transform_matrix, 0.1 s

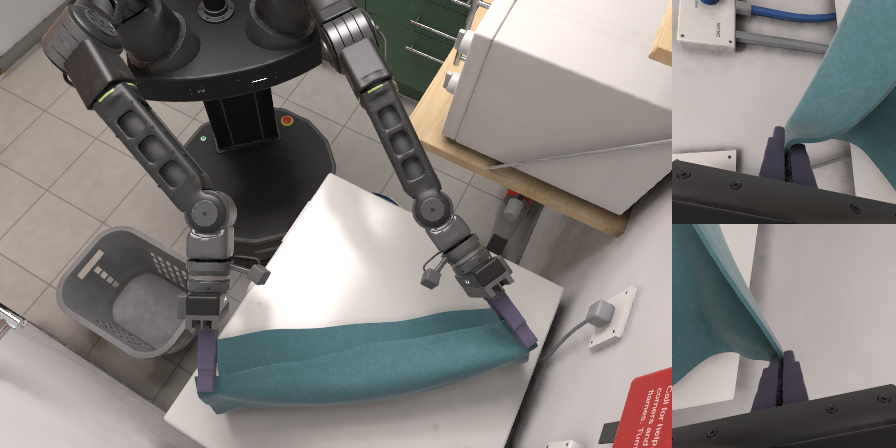R 859 -146 1005, 84 -26 -48, 48 -7 88, 3. L 924 368 987, 89 35 -28, -31 4 -95, 3. Camera 1028 4 1810, -42 13 -90, 27 96 1
right matrix: 0.261 0.479 0.838 0.859 0.963 -0.066 -0.262 -0.146 -0.070 0.875 -0.479 1.005; gripper: 0.003
left matrix: 0.322 -0.311 0.894 0.924 -0.935 0.043 0.351 0.368 -0.148 -0.949 -0.277 0.987; gripper: 0.003

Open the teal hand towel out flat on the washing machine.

right matrix: 0.260 0.490 0.832 0.856 0.963 -0.071 -0.259 -0.146 -0.068 0.869 -0.491 0.999; gripper: 0.000
left matrix: 0.320 -0.325 0.890 0.924 -0.935 0.044 0.352 0.368 -0.154 -0.945 -0.290 0.982; gripper: 0.000
